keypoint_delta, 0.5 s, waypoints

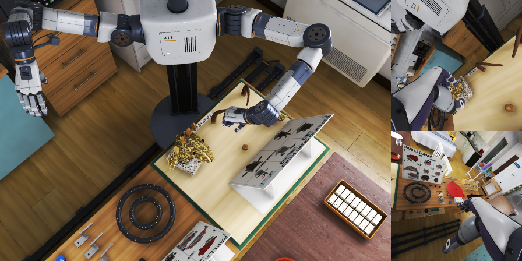R -510 1116 655, 0 100 0, 10 0 -99, 96, tips 15 -12 123, 21 106 124, 4 106 125, -13 107 122, -28 104 102. L 124 1417 694, -17 97 -17, 78 3 -63, 21, tips 15 -21 124, 15 -72 125, 6 -43 74, -10 -40 66, -21 -39 60. Base. Camera 1636, -1 90 43, 100 1 0

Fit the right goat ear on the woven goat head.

R500500500 L637594579499501508514503522t500500500i500500500m500500500r500500500l500500500 B500500500
